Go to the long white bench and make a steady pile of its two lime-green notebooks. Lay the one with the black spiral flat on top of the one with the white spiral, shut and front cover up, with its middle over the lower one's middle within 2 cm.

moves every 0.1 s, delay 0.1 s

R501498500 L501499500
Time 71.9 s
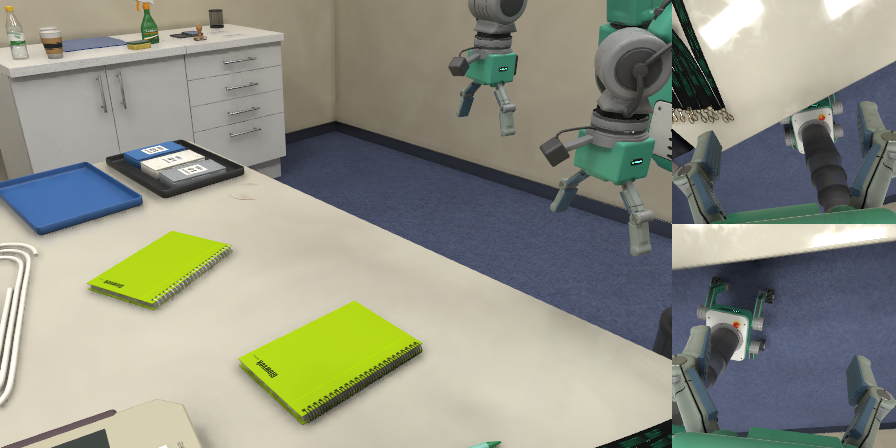C526 R563580506500600500461500592116e626476535 L581590418500600500461500592116e652490402

B501497500
B504491500
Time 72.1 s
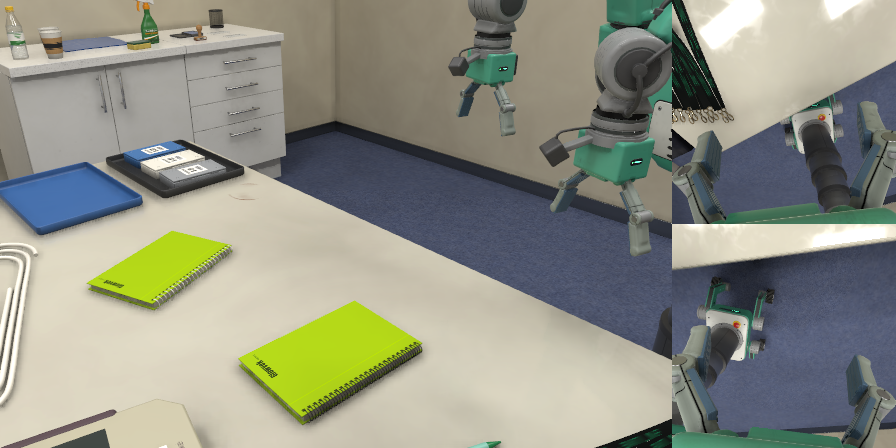C526 R563580506500600500461500592116e626476535 L581590418500600500461500592116e652490402

B508481500
B511472500
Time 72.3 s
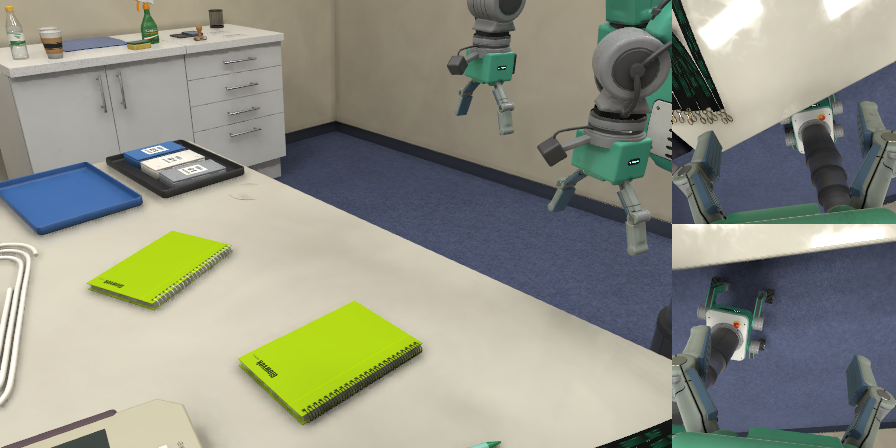C526 R562579507500600501461499592116e625476537 L580590418500600500461500592116e651490403

R498501505 L498498505 B515462500
B518455500
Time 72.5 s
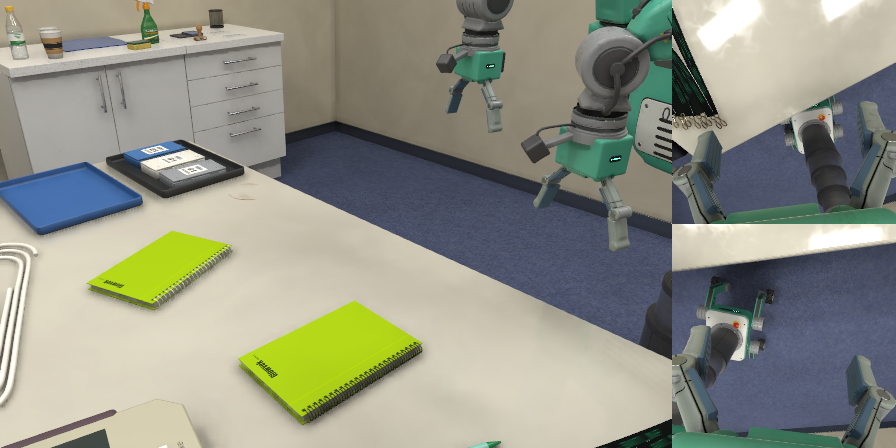C526 R557579511500600501461499592116e621476541 L575590423500600501461499592116e646490408

B521448500
B523444500
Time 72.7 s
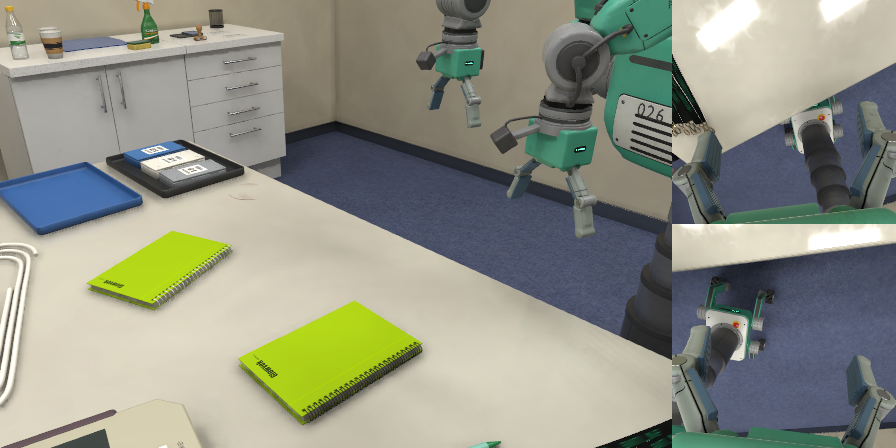C526 R551579518500600501461499592116e613476549 L569590429500600500461500592116e639490416

B525440500
B526438501
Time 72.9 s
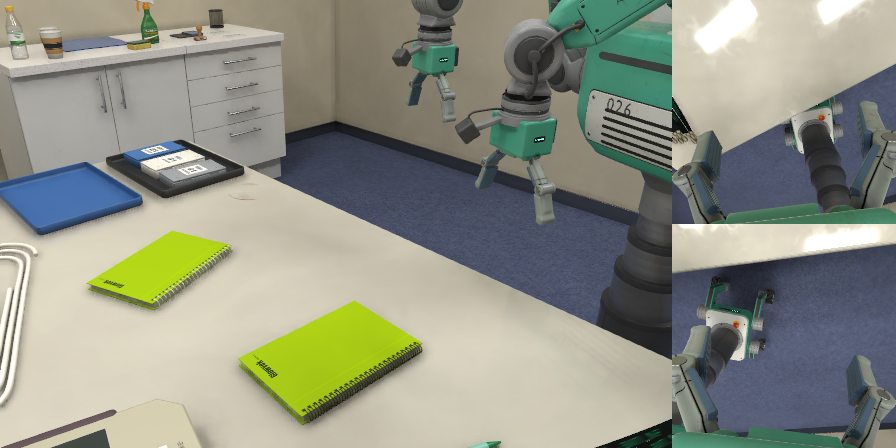C526 R539580530500600500461500592116e604476558 L557590442500600500461500592116e630490425

B527437501
B527437500
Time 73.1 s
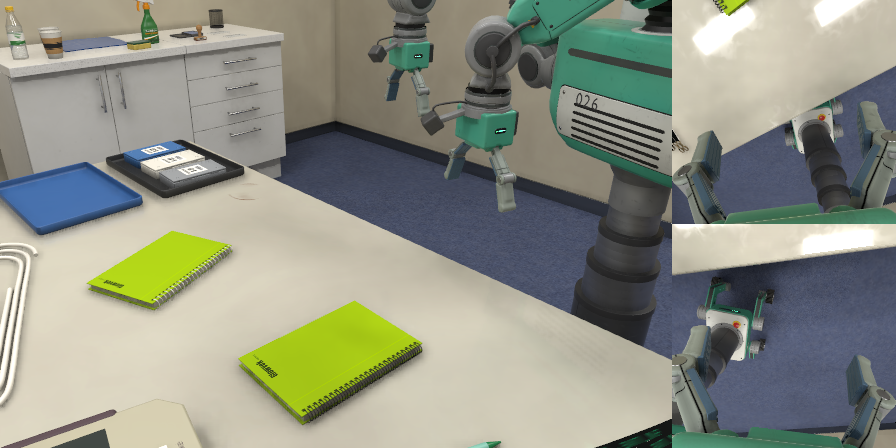C526 R531580537500600500461500592116e594476567 L549590449500600500461500592116e620490434

B526437500
B524440500
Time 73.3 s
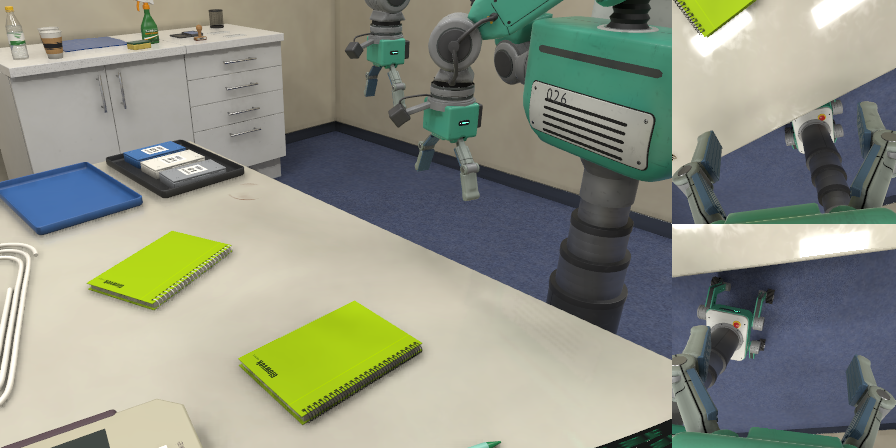C526 R518580550500600500461500592116e583476577 L536590461500600500461500592116e609490444

B522445500
B520451500
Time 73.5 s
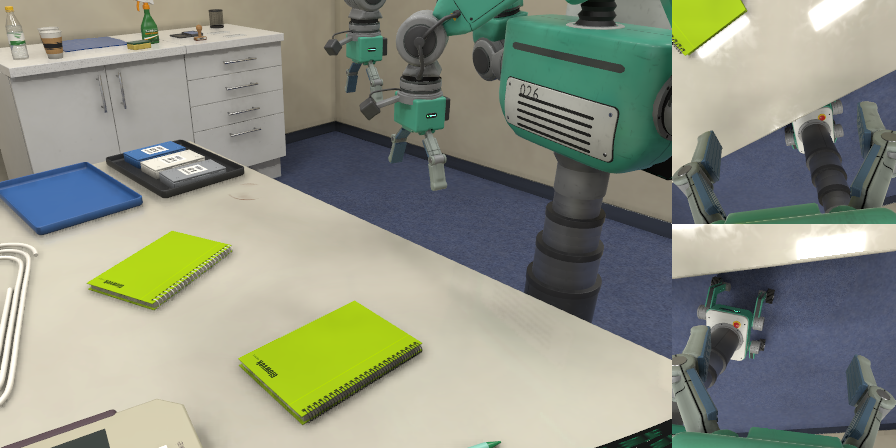C526 R510580557500600500460500592116e573476587 L528590469500600500460500592116e599490454

B517458500
B514467500
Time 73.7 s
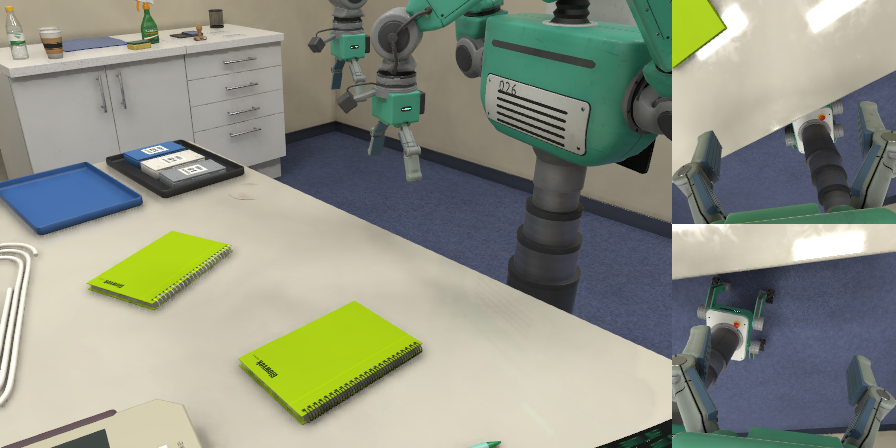C526 R500580568500600500461500592116e565476595 L518590480500600500460501592116e591490462

B510476500
B507484500
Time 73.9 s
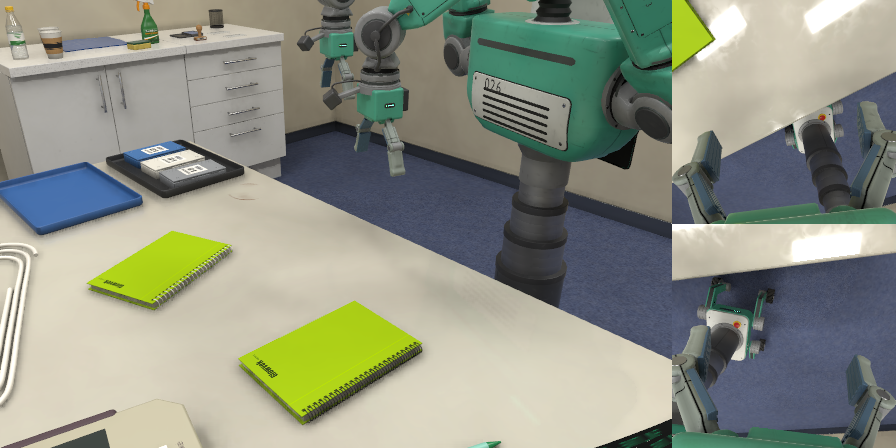C526 R496580572500600500460500592116e560476601 L514590484501600500460501592116e585490467

hold
hold
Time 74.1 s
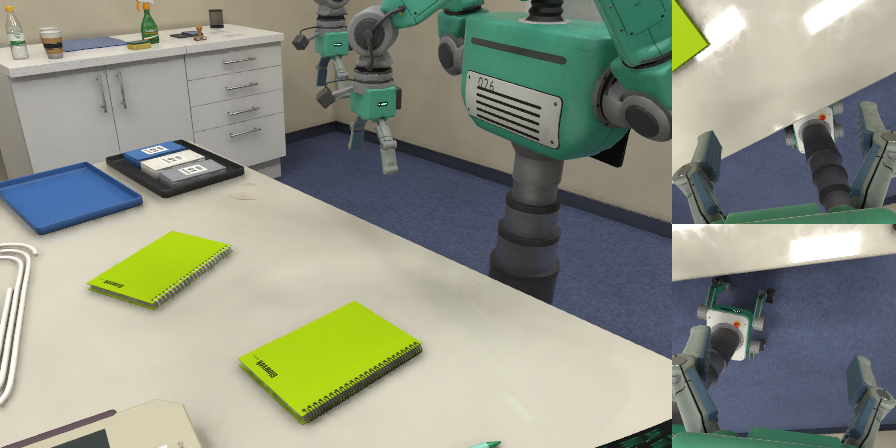C526 R493580575500600500460500592116e557476603 L511590486500600500460500592116e583490470

hold
hold
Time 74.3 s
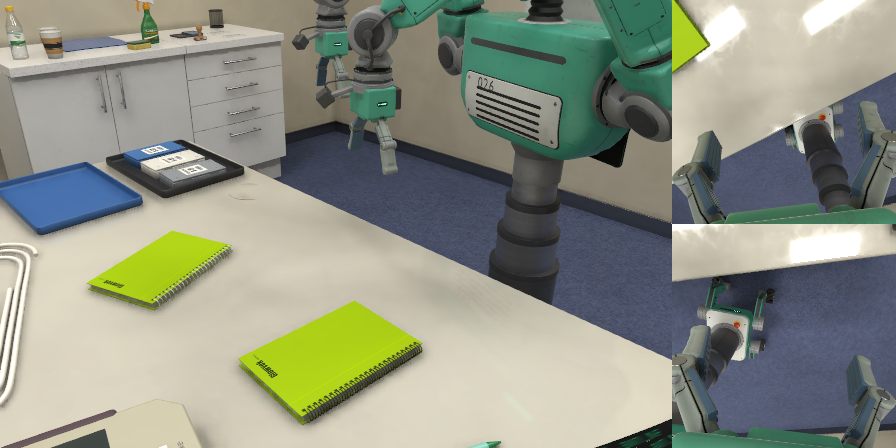C526 R493580574500600500460500592116e557476603 L511590486500600500460500592116e582490470

hold
hold
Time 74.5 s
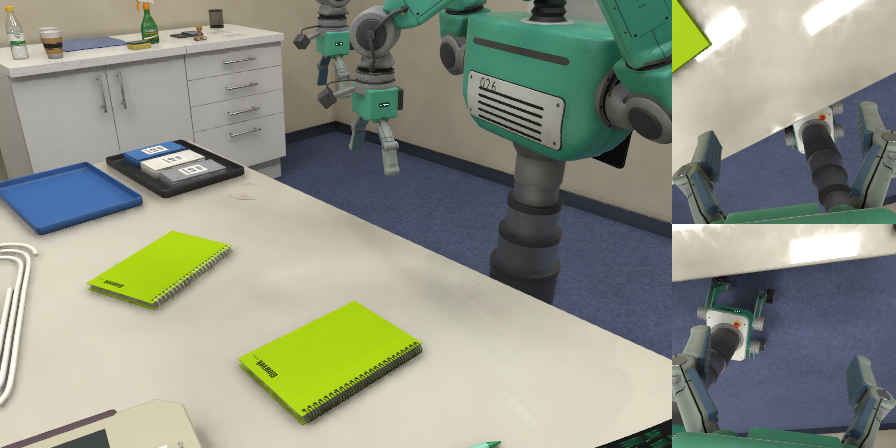C526 R494580573500600501460499592116e556476603 L512590485500600500460500592116e582490470

hold
hold
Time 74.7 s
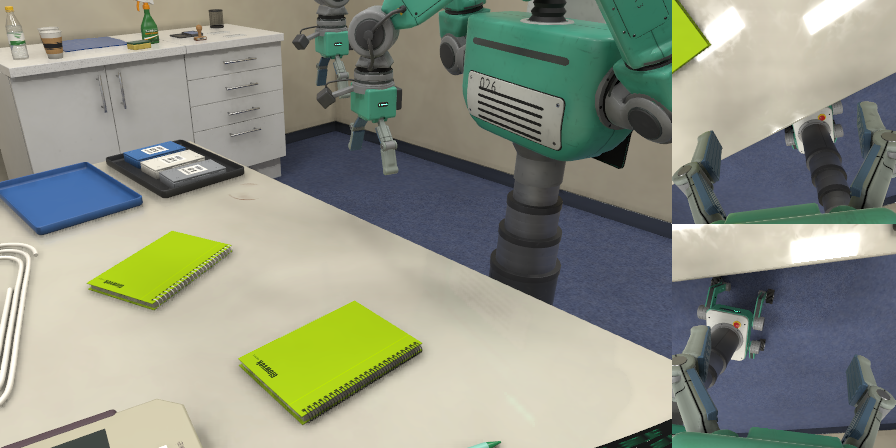C526 R493580574500600500461500592116e556476604 L511590486500600500460500592116e582490471

hold
hold
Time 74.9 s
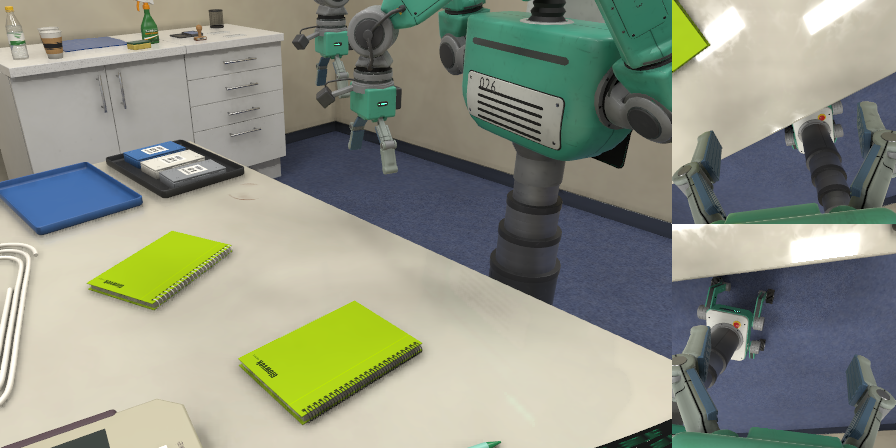C526 R493580574500600500461500592116e556476604 L511590486500600500460500592116e582490471

R507505491496501499495 L500501493
R513512482492503499487 L498503486500500500494
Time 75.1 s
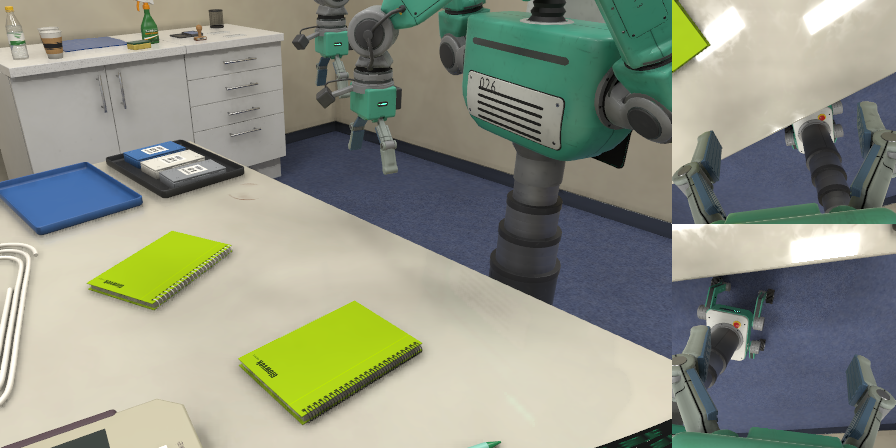C526 R493580574500600500461500592116e556476604 L511590486500600500460500592116e582490471

R518519472488504498500 L496506478
R521523465486504497480 L495507472500500500490
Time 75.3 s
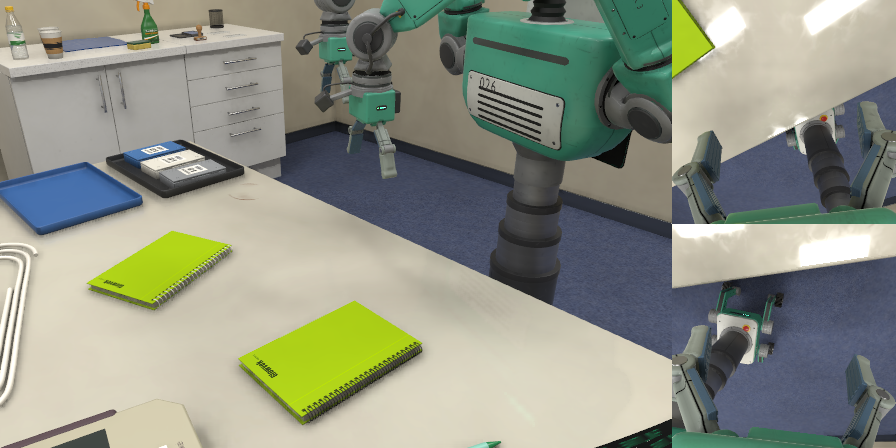C526 R496584569501600493463507593110e555476605 L510591482500600500460500592116e581491469

R521526461485504497500 L494508470
R521526459484504497492 L494509470500500501495
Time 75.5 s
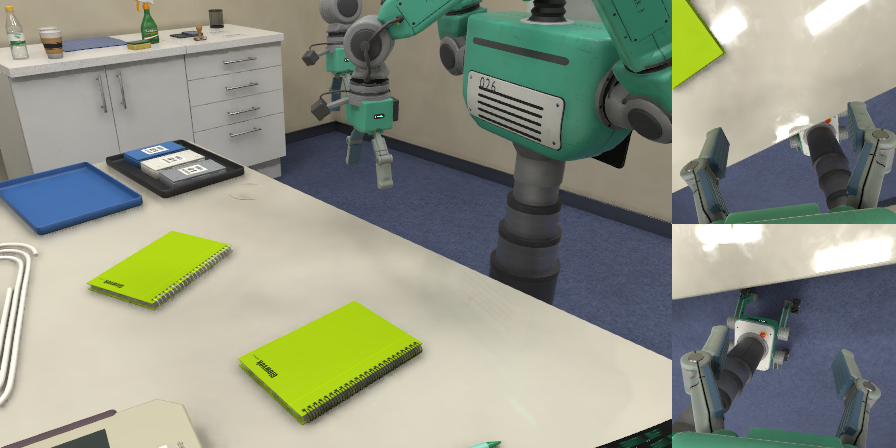C526 R501589562503598482466518592096e551477607 L509593476501600500460500592106e580492466

R521526459483504496500 L494509471
R520525460484503496493 L494508471500500500496
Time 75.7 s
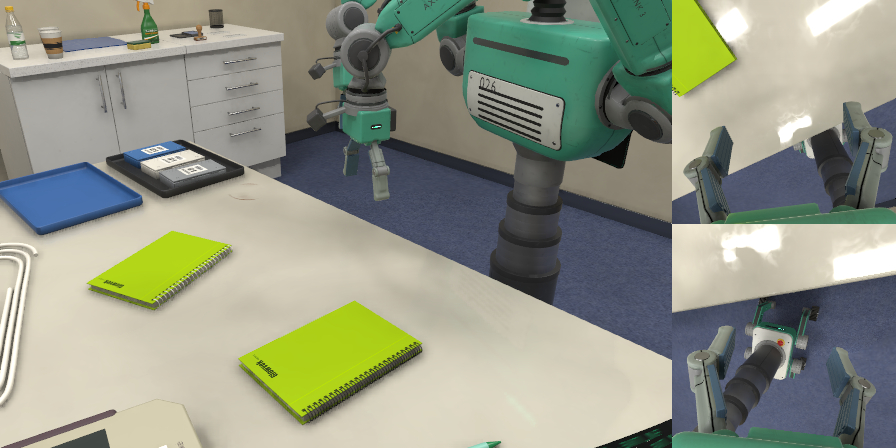C526 R505595553505596471469529591088e544479608 L507595470500600500460500592101e579494463

R520525460484503496500 L494509471
R521525460483504496491 L494510471500500500495
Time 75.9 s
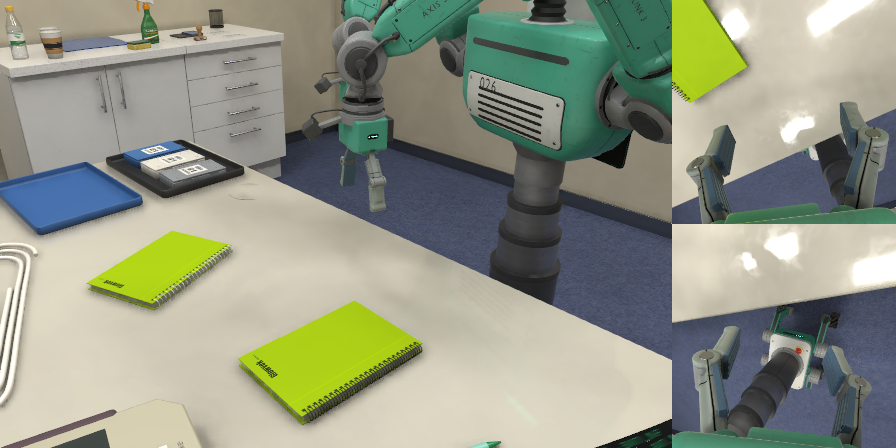C526 R509601544507592461472540587080e535483610 L506597464501600500460500592097e578496459

R522524461482504497500 L494510472
R524524462482504497492 L494510472499500501495
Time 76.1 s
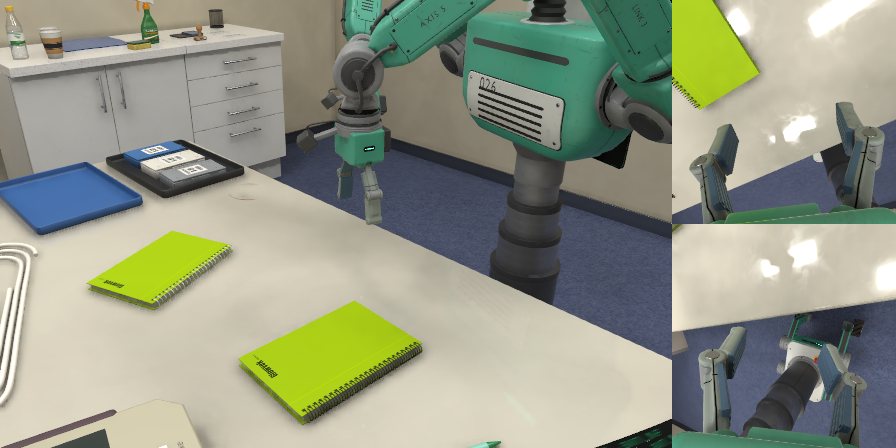C526 R512606538508588452475548584071e524490612 L505599459501600501460500592092e576499456

R524523464482505497500 L495510472
R525522466482506496492 L495511473500500500494
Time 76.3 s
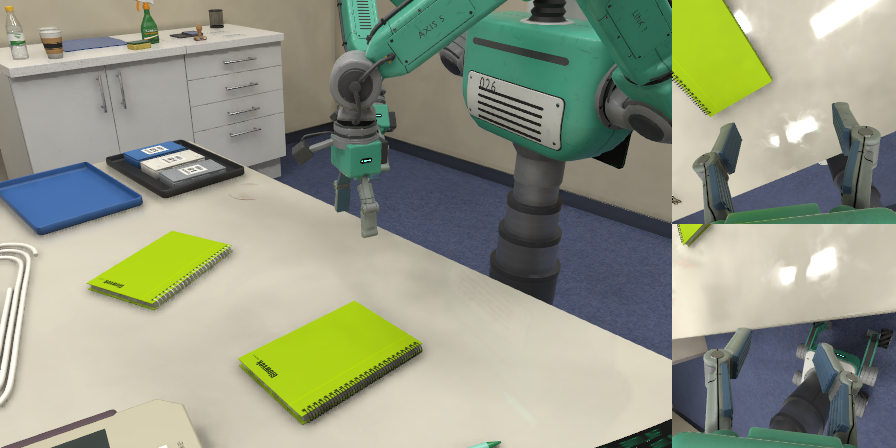C526 R519613527509579439480561576063e511501614 L503602451500600500460500592087e575501453

R526520469482506497500 L495512473500500500500
R527520471482506498497 L494512473500500500493
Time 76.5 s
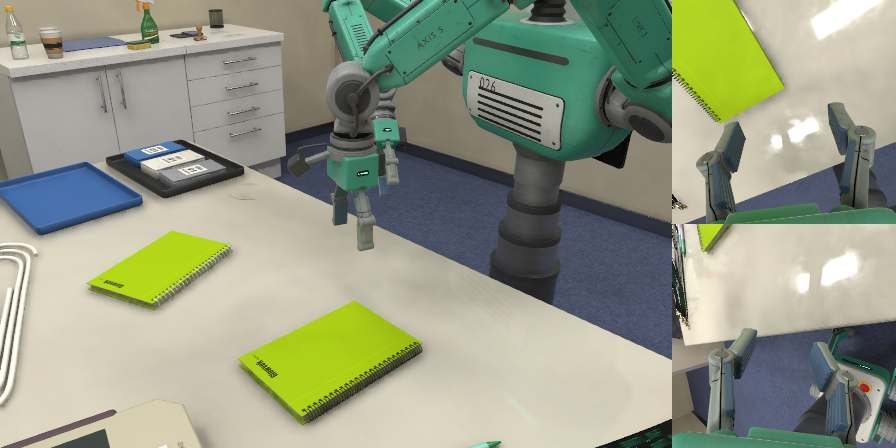C526 R522616522508573432484568571055e498517615 L502604447500600500460500592081e574504449

R528518473482506498500 L495512474
R528517475482506498500 L495513474499500501493e493520484
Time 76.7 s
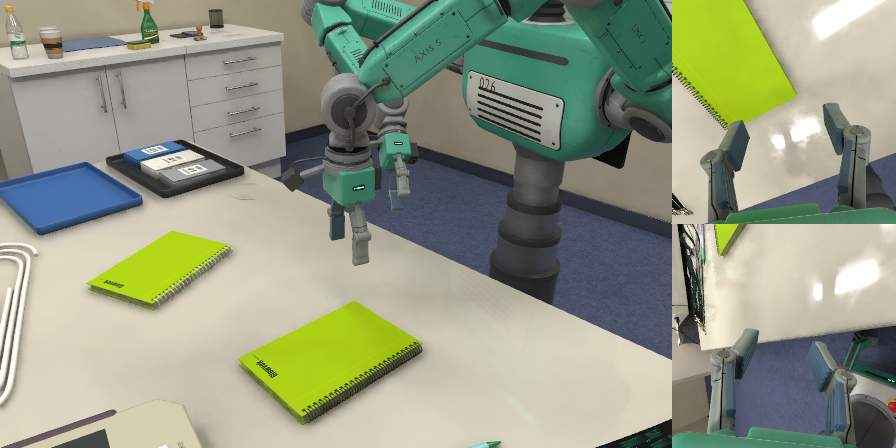C526 R529622514506561421489579560052e490535615 L500608439501600501460500592074e573507446

R528516477482507498500 L495514474
R528515479482507499500 L495516474500500500493
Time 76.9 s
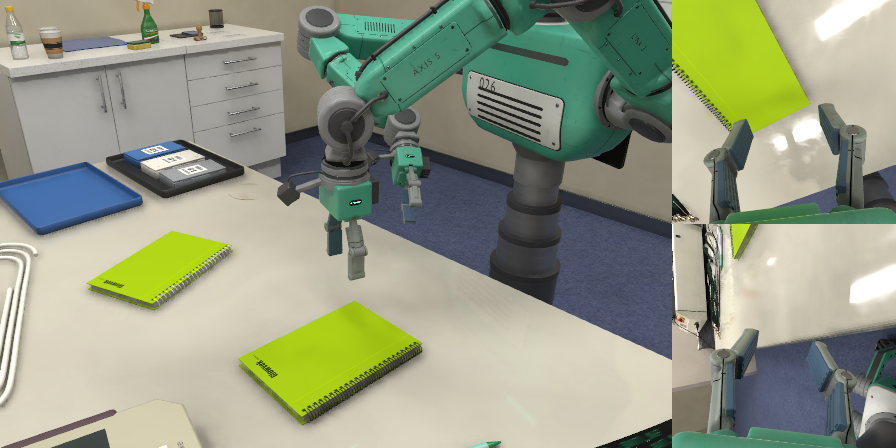C526 R535626509503551414493586551052e486553613 L499611434500600500461500592067e572511443

R527514480482507499500 L495517475
R526514481482508499500 L495518477
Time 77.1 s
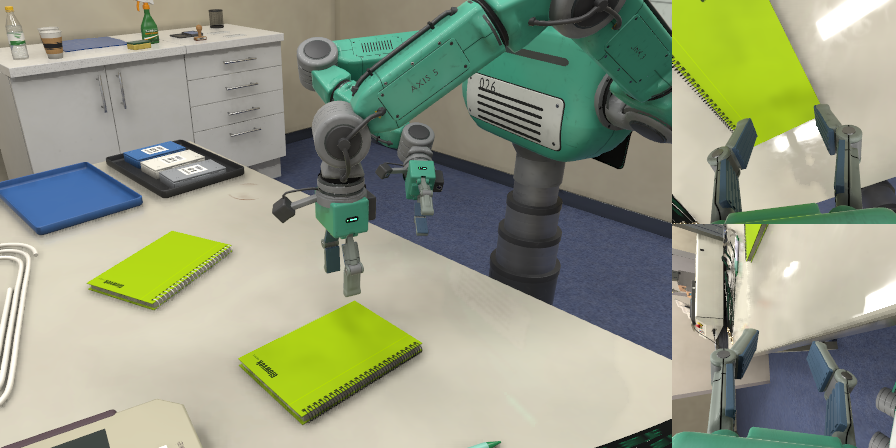C526 R539628506500543410495590543052e485571610 L498614430500600500460500592059e570515440

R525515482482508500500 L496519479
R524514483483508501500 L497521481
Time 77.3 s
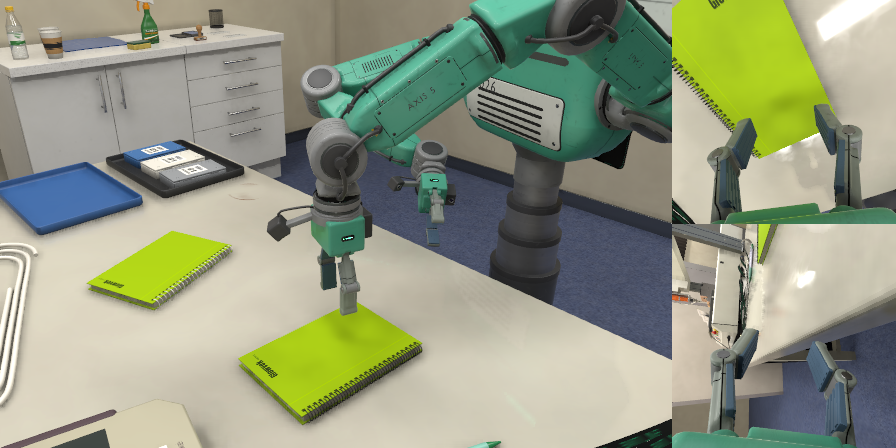C526 R546632501494528404499596528052e488587606 L496619423501600501460500592059e569520437

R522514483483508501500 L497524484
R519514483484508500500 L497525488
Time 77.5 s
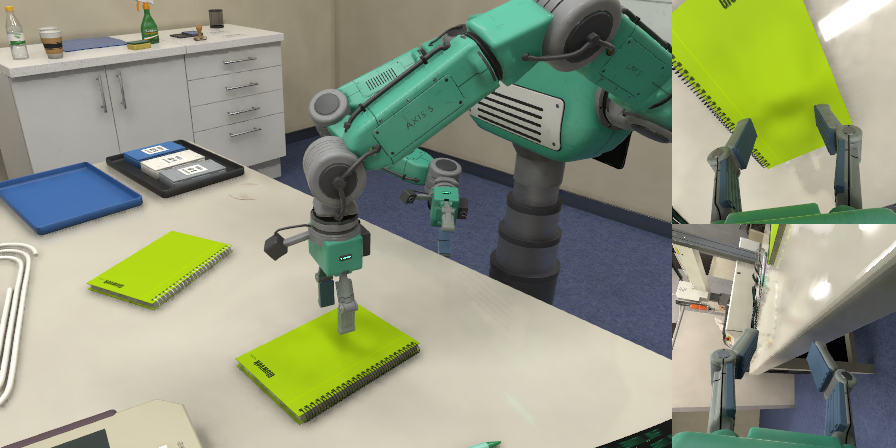C526 R551635497488517402500599517052e494601603 L495624419501600501460500592059e567524435

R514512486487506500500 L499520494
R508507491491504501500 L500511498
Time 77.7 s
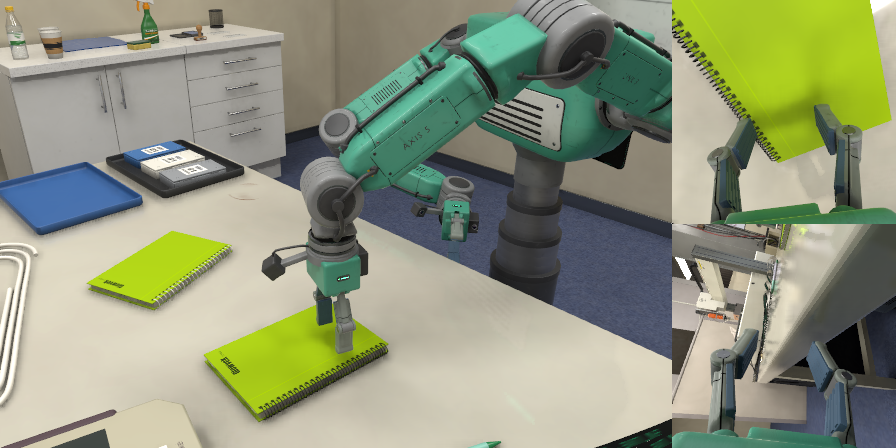C526 R554638493482506402501600506052e500612600 L495630417501600501461500592059e565529434

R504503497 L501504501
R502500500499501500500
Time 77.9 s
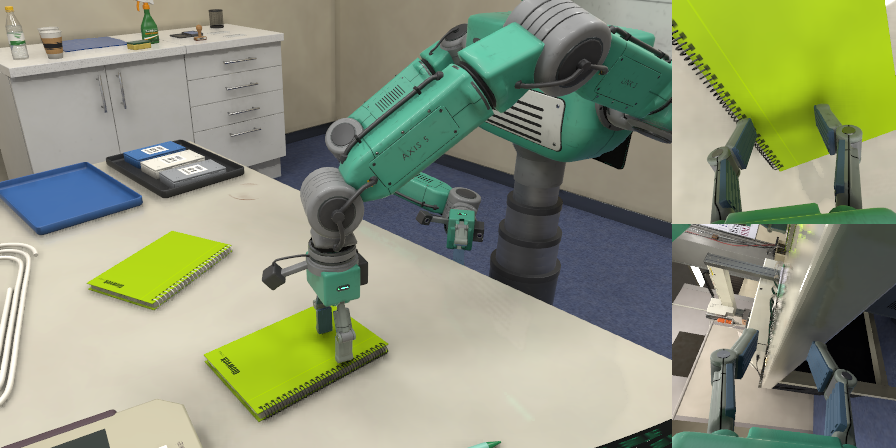C526 R555640491480501402500600501052e504617598 L495632416500600501460500592059e564531434

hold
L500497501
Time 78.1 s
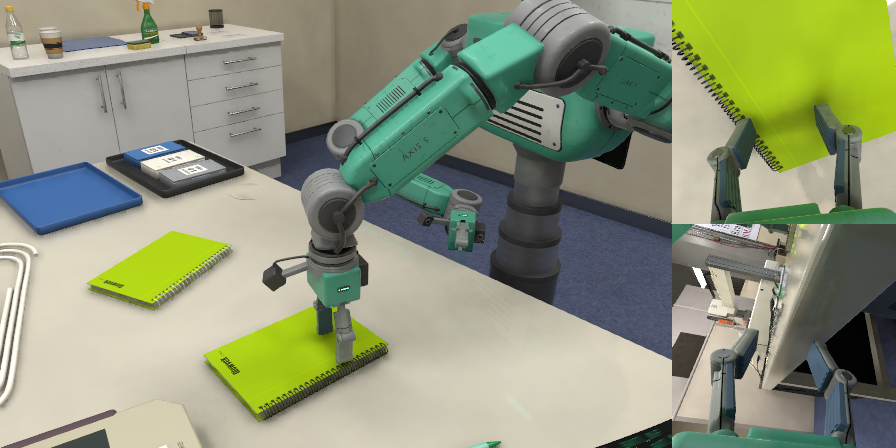C526 R555640491479500402500600500052e505618597 L495632416500600500460500592059e564532434

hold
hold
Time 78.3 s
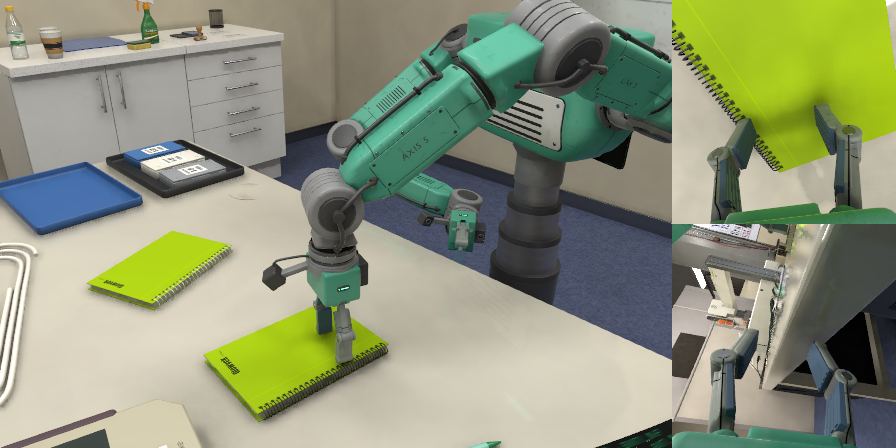C526 R556640491479500402500600500052e505618597 L495632416500600500460500592059e564532434

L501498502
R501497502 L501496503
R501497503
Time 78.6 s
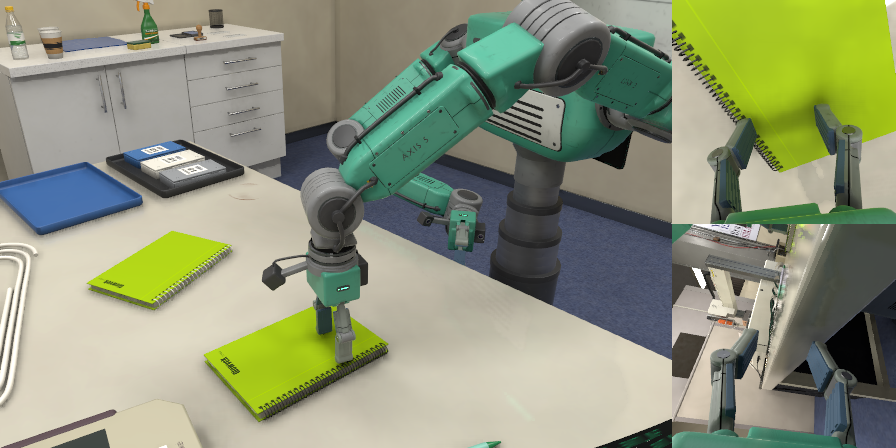C526 R556640491479501402500600501052e505618597 L495632416500600500460500592059e564532434

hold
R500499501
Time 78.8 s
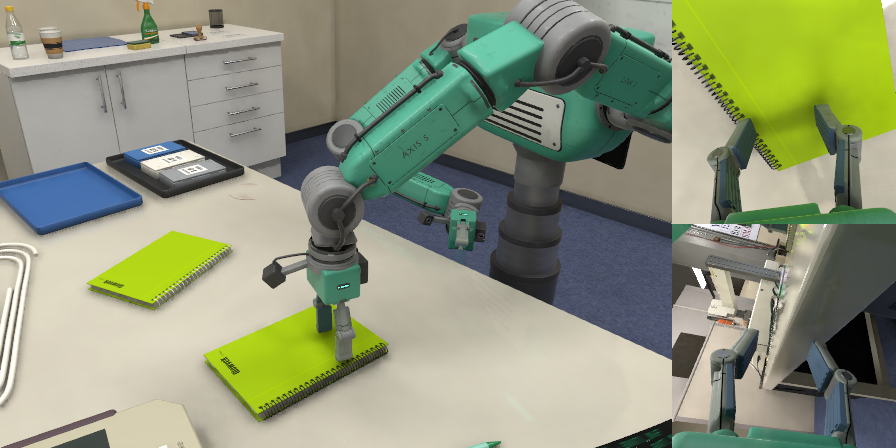C526 R556640491479501402500600501052e505618598 L495632417500600500460500592059e564531434

hold
L498498501
L486498503
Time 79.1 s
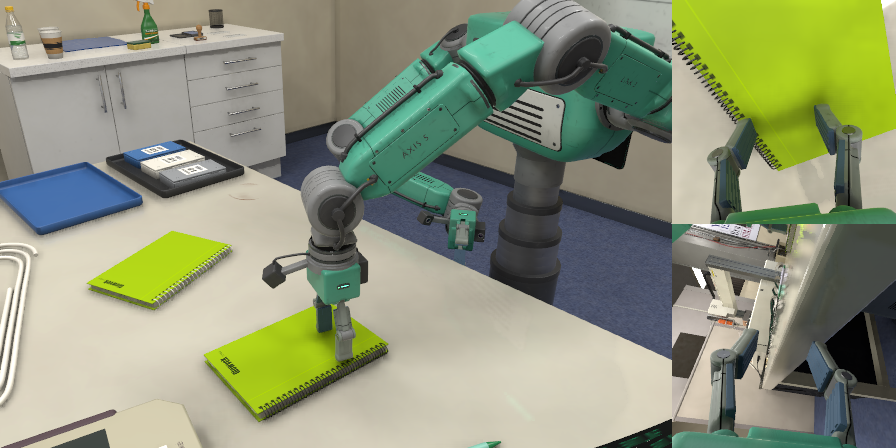C526 R556640492479501402500600501052e505618598 L495632417500600500460500592059e564531434

L475499505
L472502505499500501500
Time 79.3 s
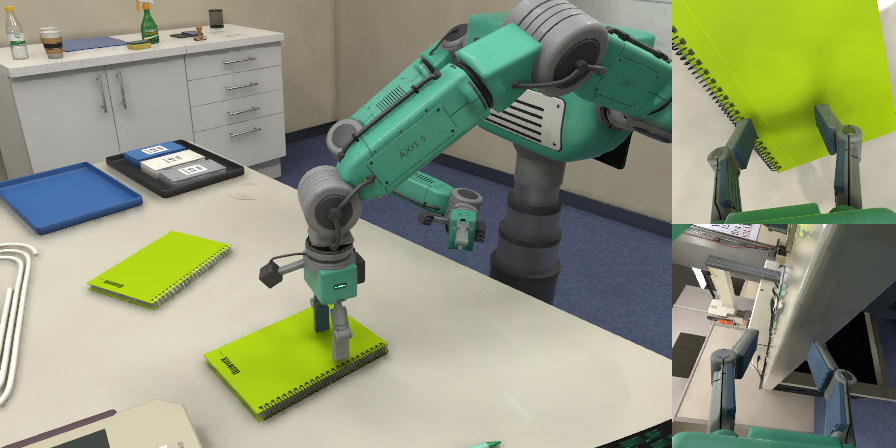C526 R556640492479501402500600501052e505618598 L494632417500600500460500592059e563533435

L476503504
L488501503
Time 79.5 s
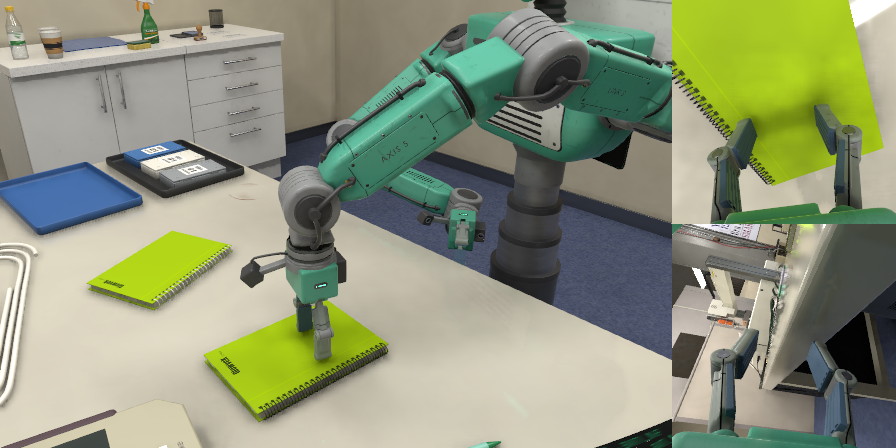C526 R555640491479501402500600501052e505618598 L486632418500600500460500592059e559538437

L497499502
hold
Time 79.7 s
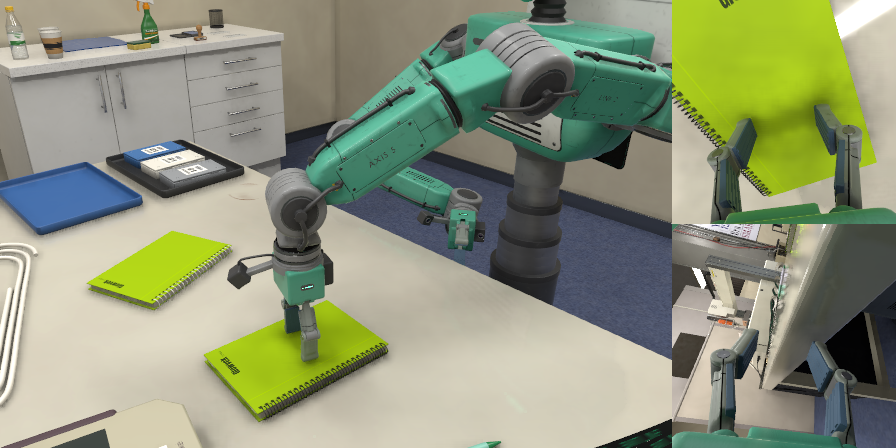C526 R555640492479501402500600501052e505618598 L483633418500600500460500592059e557542439

hold
L501499501
L501501501
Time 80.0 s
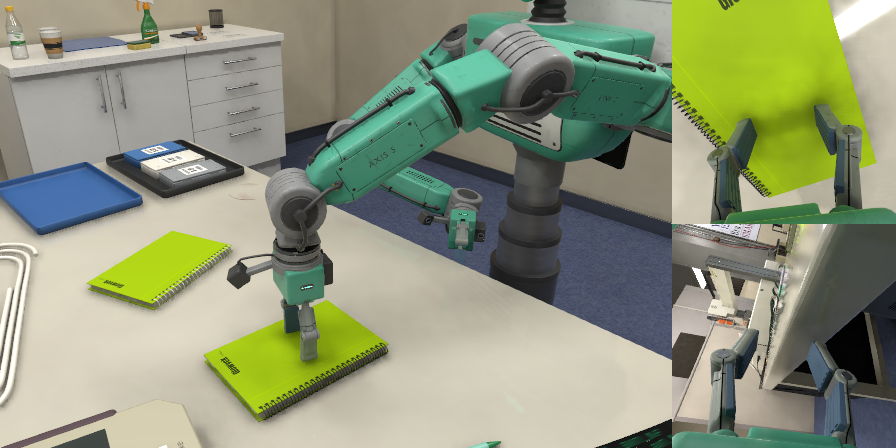C526 R556640492479501402500600501052e505618597 L482633418499600500460500592059e557542439

L501503502501499499500
L501504502
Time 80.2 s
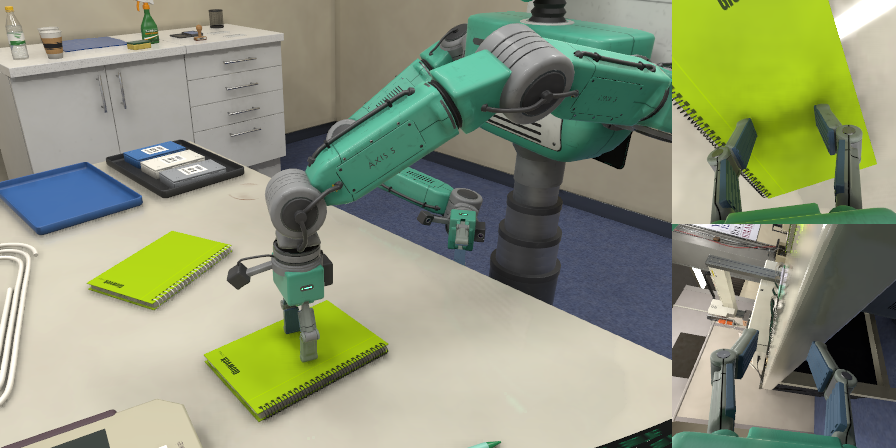C526 R556640492479501402500600501052e505618598 L482633418499600500460500592059e557542439

L501506502500500500500
L501498502
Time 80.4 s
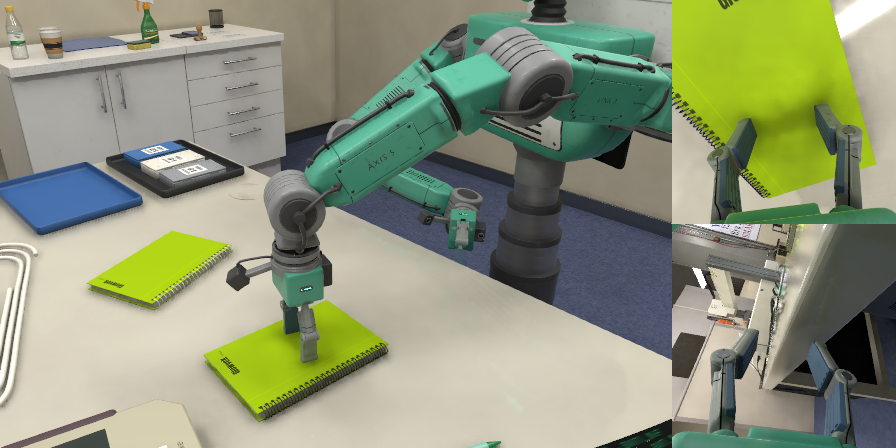C526 R556640492479500402500600500052e505618597 L482634418500600500460500592060e557543439

hold
hold
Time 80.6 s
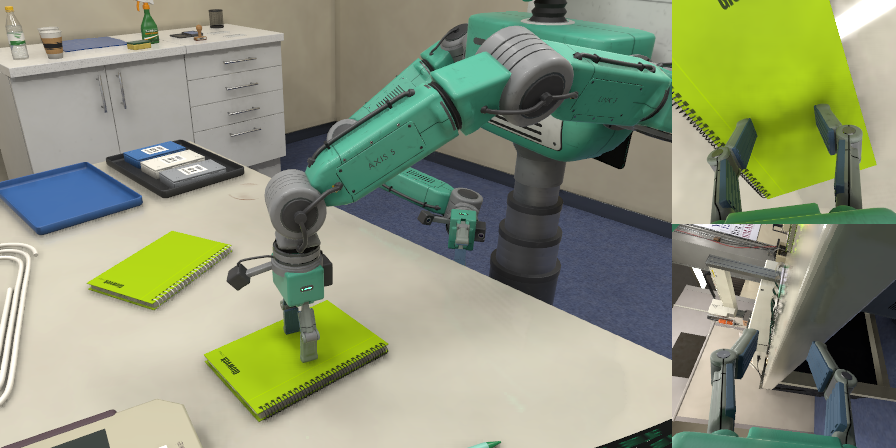C526 R556640492479500402500600500052e505618598 L482633418500600500460500592059e557543439

hold
hold
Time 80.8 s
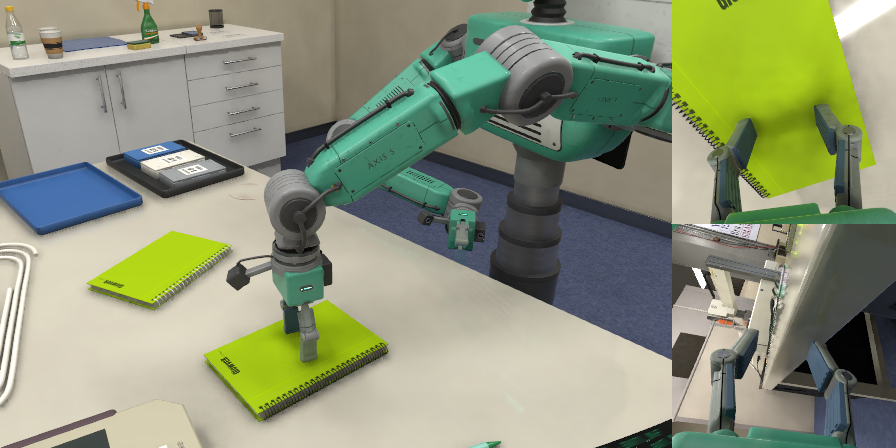C526 R556640492479501402500600501052e505618598 L482634418500600500460500592059e557542439

hold
L501500501
L501501501
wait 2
L513502510
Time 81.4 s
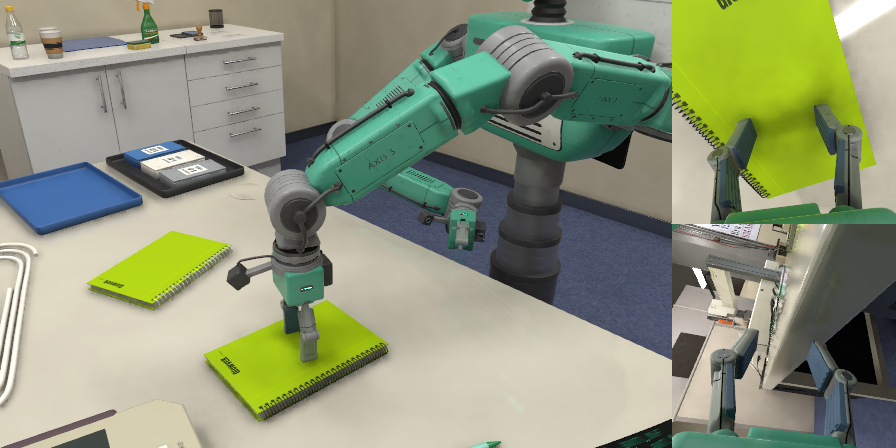C526 R556640492479500402500600500052e505618598 L482634418500600500460500592059e557543439

L526502519
L539502528
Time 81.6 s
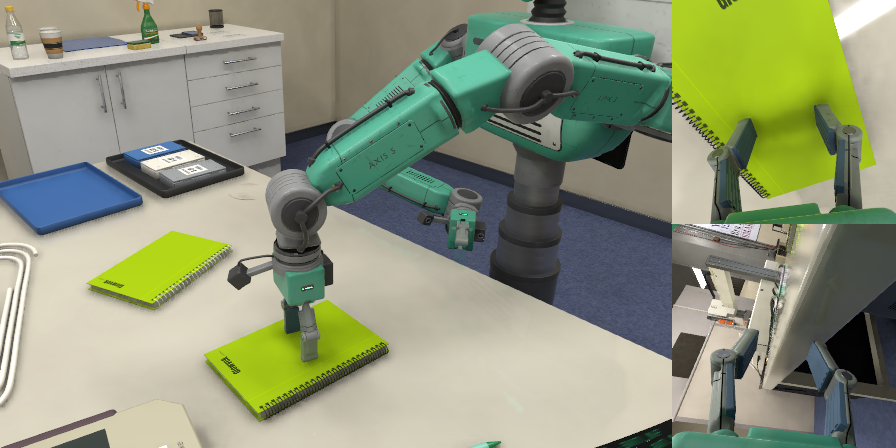C526 R555640492479501402500600501052e505618598 L484634419499600500460500592059e558540439

L544502532
L547502534
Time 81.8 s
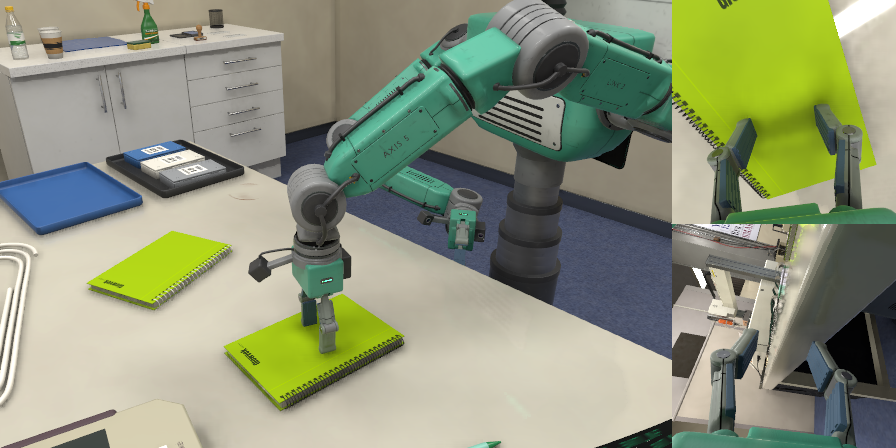C526 R556640492479500402500600500052e505618598 L491634425499600500460500592059e561532439

L547502535
L548502535
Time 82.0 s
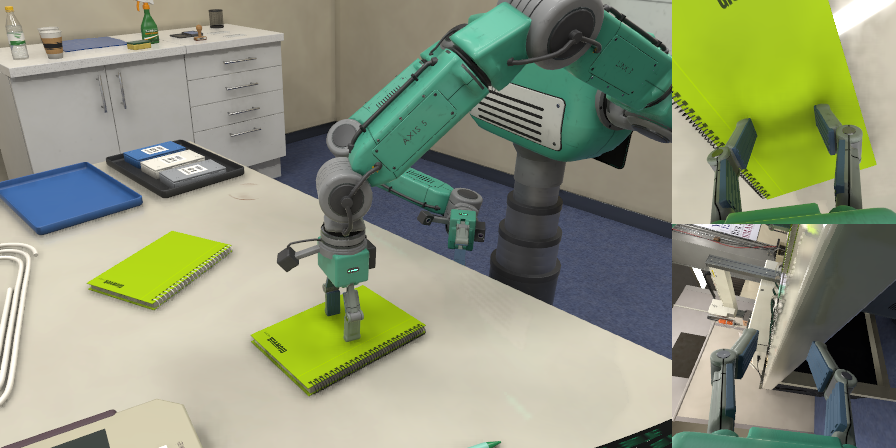C526 R556640492479500402500600500052e505618598 L500634431499600500460500592059e564523441

L548502534
L548502534e509478514
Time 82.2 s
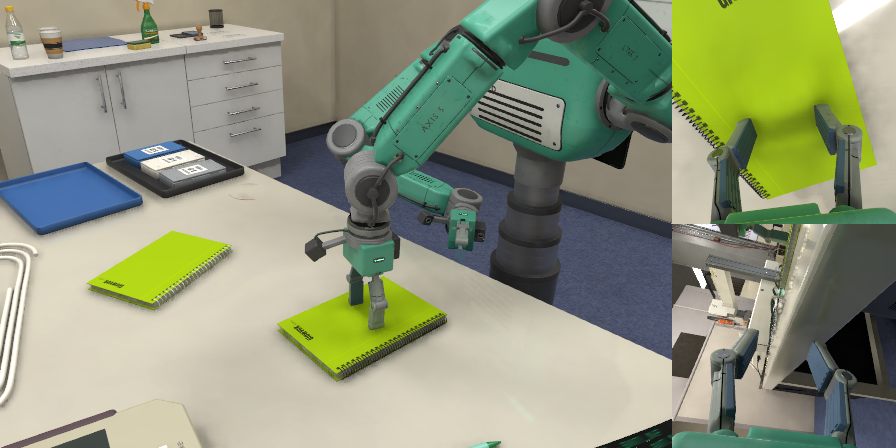C526 R556640492479500402500600500052e505618598 L510634439499600500460500592059e567516444

L548502534
L547502534
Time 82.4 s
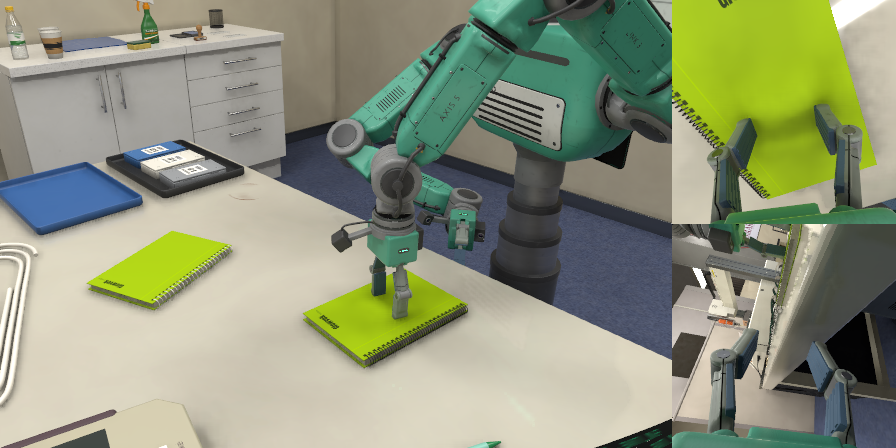C526 R556640492479500402500600500052e505618598 L519634445499600500460500592059e570510447

L547502534
L548502534
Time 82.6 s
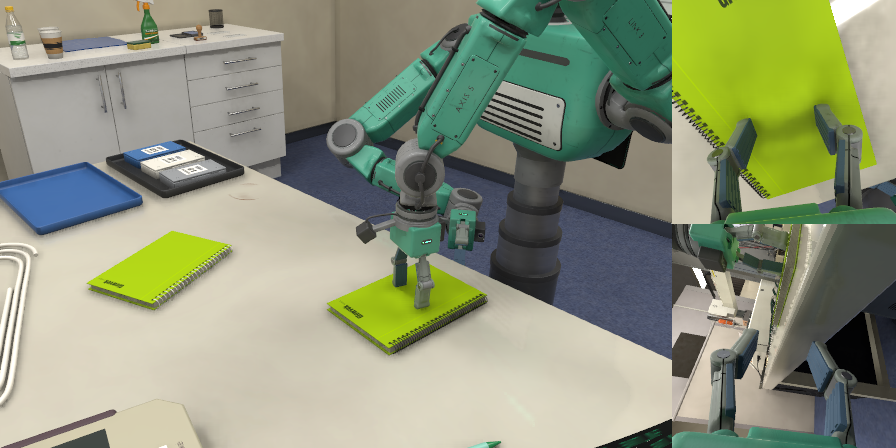C526 R556640492479500402500600500052e505618598 L526634451499600500460500592059e571505452

L547502533
L539502527
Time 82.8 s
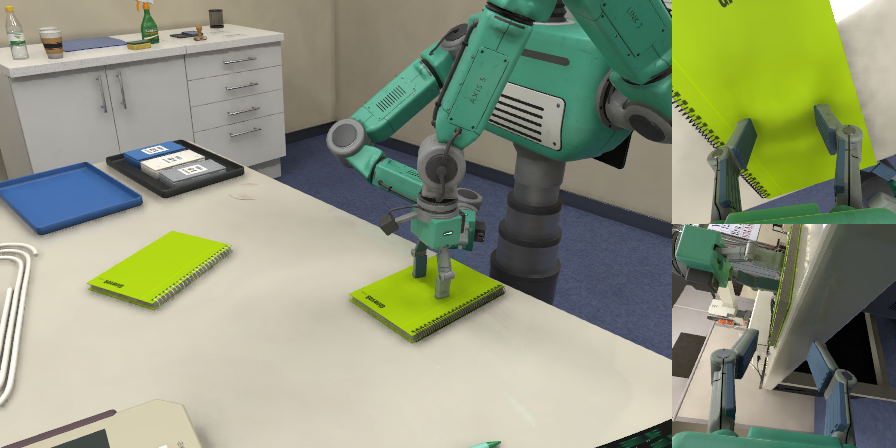C526 R556640492479500402500600500052e505618598 L538634459499600500460500592060e572501458

L528502520
L516502511
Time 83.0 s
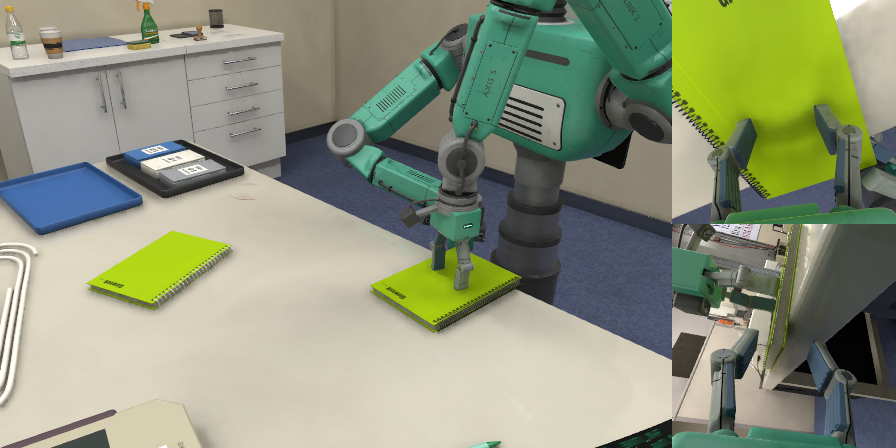C526 R556640492479500402500600500052e505618598 L546634465499600500460500592059e573499464

hold
hold
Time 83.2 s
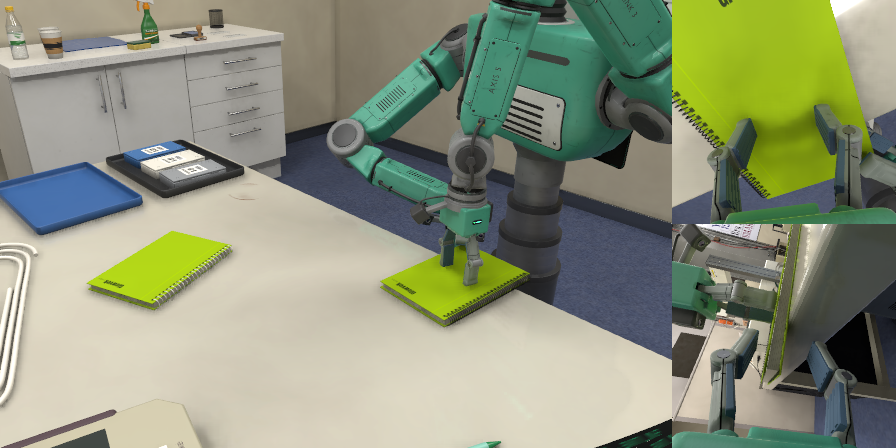C526 R556640492479500402500600500052e505618598 L550634468499600500460500592059e573498467

hold
R500496498500500500482 L503490501
